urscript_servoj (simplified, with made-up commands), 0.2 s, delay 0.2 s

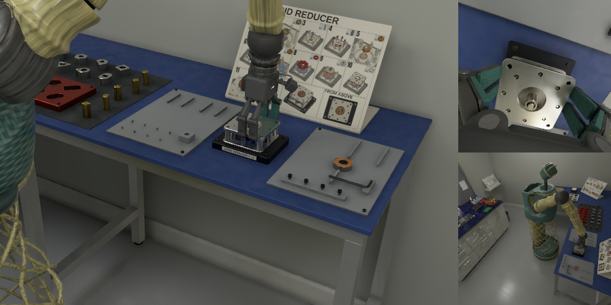R joints 133 15 8 112 -38 -26 105, 684 -246 52, 0 1 -100, -97 -26 -1, 112. Torso joints 705. Base. Camera -330 -1062 722, 64 58 -50, 69 -73 5
servoj([2.3146, 0.2576, 0.1437, 1.9521, -0.6609, -0.4514, 1.8266])
rq_move(0)
set_torso([0.705])
set_base([0.000, 0.000, 0.0000])

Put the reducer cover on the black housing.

servoj([2.3398, 0.2908, 0.1331, 1.9428, -0.6622, -0.4860, 1.7934])
set_base([0.000, 0.000, -0.0022])
